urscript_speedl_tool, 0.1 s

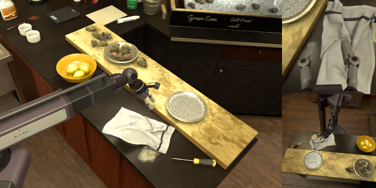R 117 972 869, 59 80 -13, -22 0 -98, 36. Camera 1093, 5 72 69, 100 -6 0

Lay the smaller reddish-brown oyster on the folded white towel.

speedl(in_tool([-0.110, -0.167, -0.065, 0.04, -0.17, 0.01]), a=5)
rq_move(113)
